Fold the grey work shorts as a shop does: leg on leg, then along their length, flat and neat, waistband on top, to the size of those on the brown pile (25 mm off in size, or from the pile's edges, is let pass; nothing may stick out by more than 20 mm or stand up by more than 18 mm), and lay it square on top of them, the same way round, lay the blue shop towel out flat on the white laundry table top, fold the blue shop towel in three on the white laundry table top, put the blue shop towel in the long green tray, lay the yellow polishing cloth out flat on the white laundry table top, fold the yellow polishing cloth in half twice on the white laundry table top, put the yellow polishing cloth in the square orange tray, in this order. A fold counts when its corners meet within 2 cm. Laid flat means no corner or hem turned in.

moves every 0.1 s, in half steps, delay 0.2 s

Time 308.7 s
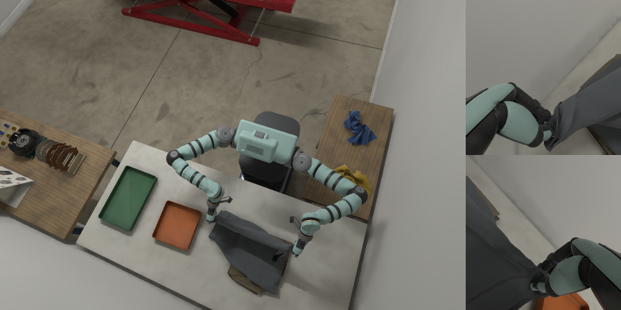C568 R436857296492598484462482409000t513532605i518543605m503541605e391818371 L538838255495598481536519591000t515471605i518458606m503462605e615820315

R500496506 B501500500
L500494506
hold
hold
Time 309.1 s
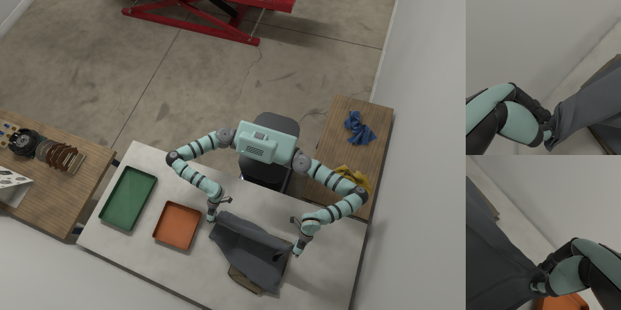C568 R437856296492598484462482409000t513532605i518543605m503541605e390818370 L538838254495598482536519591000t515471605i518458606m503462605e615820315

hold
hold
hold
R497500497 L499502496
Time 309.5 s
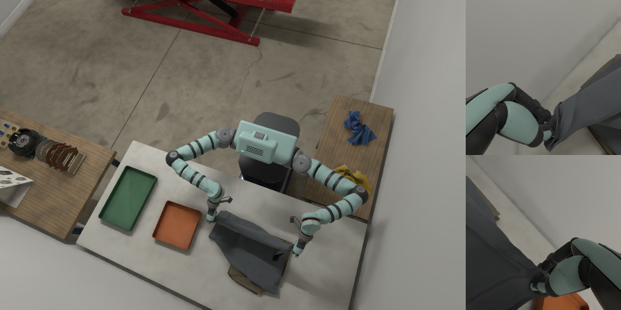C568 R437856296492598484462482409000t513532605i518543605m503541605e390818370 L538837255495598482536519591000t515471605i518458606m503462605e616819315

R494504490 L496508489
R493510481 L492514480498500501500
R490512476502500499500 L492520475
R489512477 L490522474498500501500
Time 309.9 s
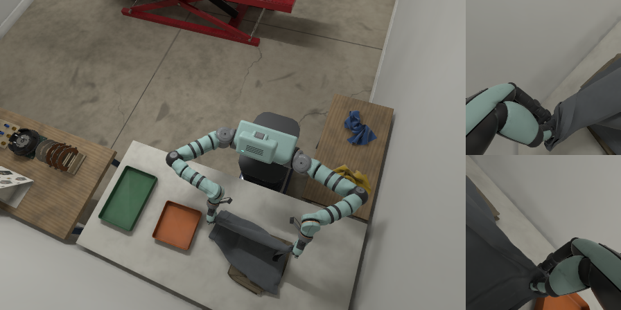C568 R436857294492598484462482409000t513532605i518543605m503541605e390819369 L538839253494598482536519591000t515471605i518458606m503462605e615820314

R489514478 L488522475496500501500
R490516480500500500500 L488520475
R490516480 L486518475
R490516480500500500500 L489520477496500501500
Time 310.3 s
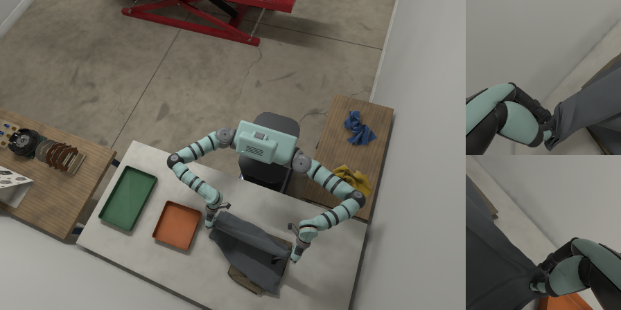C568 R434861288493599485462484409000t513532605i518543605m503541605e391821367 L535844247494598480536521591000t515471605i518458606m503462605e613823311

R490516480 L493522477
R490514480499500498500 L494522479496500501500
R490514480 L495524481
R493516481502500499500 L493526481
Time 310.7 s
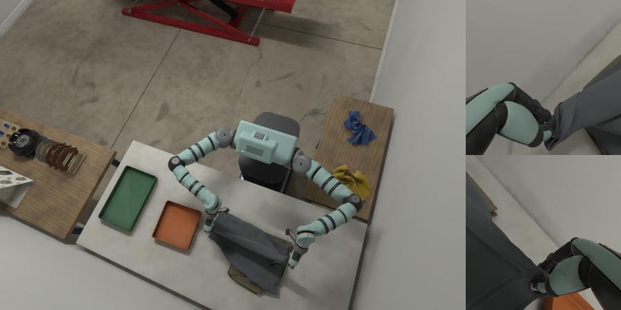C568 R432865283493599486462484409000t513532605i518543605m503541605e392824364 L533850241493598479536522591000t515471605i518458606m503462605e610827307

R493518481 L493526481496500501500
R493516481 L493528481
R493514483500500500500 L492528480
R492516484502500499500 L492528480
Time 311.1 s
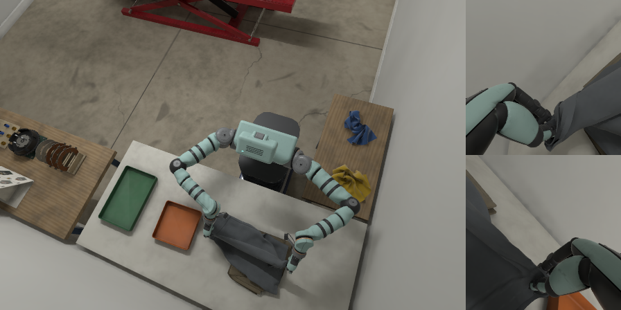C568 R430870278494599488461486409000t513532605i518543605m503541605e393827362 L531856236492597477536524590000t515471605i518458606m503462605e608830305

R490518485 L489528478
R490520487502500499500 L489528478
R492520484 L490530480
R492520484501500497500 L493528483
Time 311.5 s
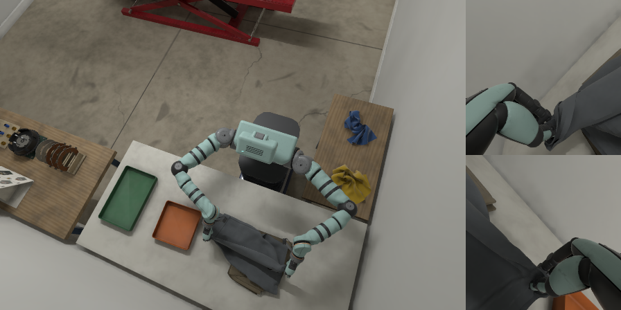C568 R428874274494599489461487409000t513532605i518543605m503541605e395830359 L529864230492597477536524590000t515471605i518458606m503462605e605835302

R494520485 L496526484
R494520485502500499500 L494526485
R494522485 L492526486
R494518490 L494520490
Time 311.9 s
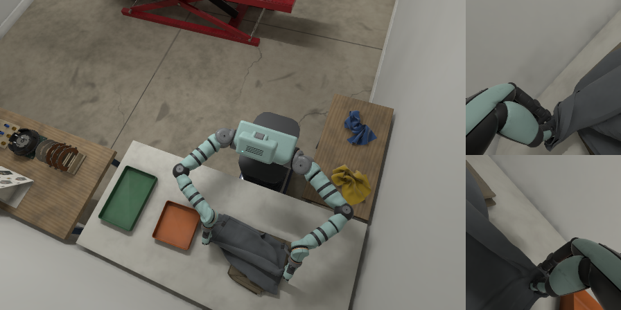C568 R427879270496599490461489408000t513532605i518543605m503541605e396834357 L528871226492597477536524590000t515471605i518458606m503462605e602839299

R493510494500500500500 L496514495
R496502500 L497504499
R499498503
hold
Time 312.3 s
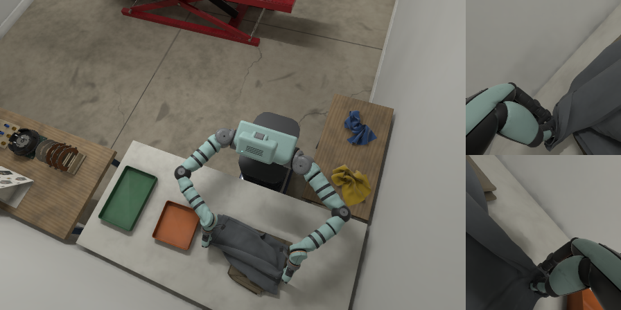C568 R425884267496600492461491408000t513532605i518543605m503541605e398836355 L526876223492597477536524590000t515471605i518458606m503462605e600842298

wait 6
Lt502468484i497520489m502509494
Lt499486494i499504497m500494499
Lt498508499i500484500m500478500
Lt497516500i499480500m500478500
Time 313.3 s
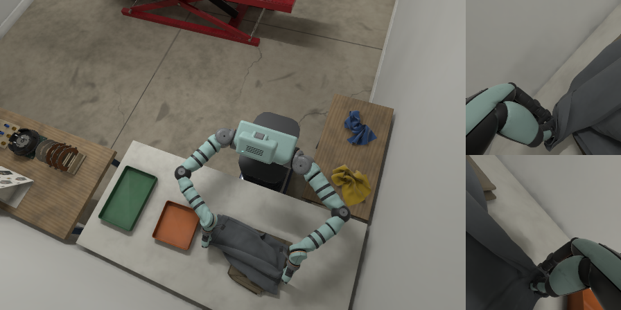C568 R425884267496600492461491408000t513532605i518543605m503541605e398836355 L526877223492597477536525590000t515471605i518457606m503462605e599842298

Lt497520500i499479499m501484499
Lt499513500i500488499m501490499
Lt500505500i500495500m501494500
Lt500500501
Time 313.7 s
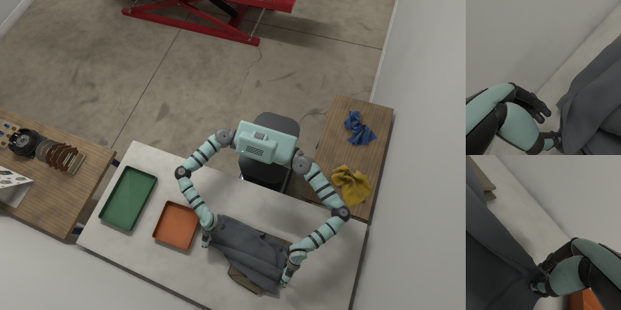C568 R425884267496600492461491408000t513532605i518543605m503541605e398836355 L526877223492597477536525590031t513483604i517439606m503440605e600842298

Li500501500
Lt500499500i500501500
hold
hold
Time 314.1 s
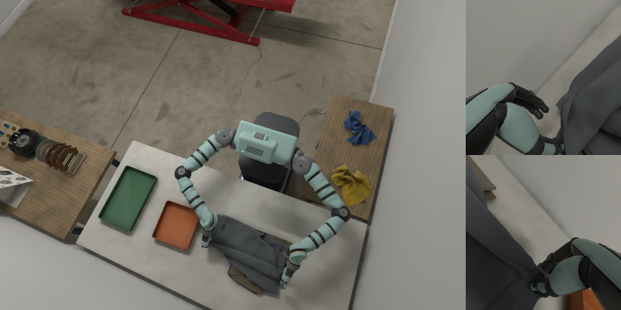C568 R425884267496600492461491408000t513532605i518543605m503541605e398836355 L526877223492597477536525590041t513487605i518434605m504434605e600842298

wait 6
L502494499
L504492494
L506488489
L510484487
L515482490
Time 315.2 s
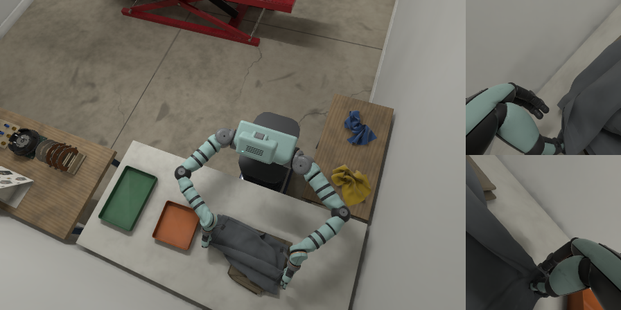C568 R425884267496600492461491408000t513532605i518543605m503541605e398836355 L527876222492597477536524590040t513487604i517434605m504434605e599842298

L520478492
L525470492
L527466492
L523464493
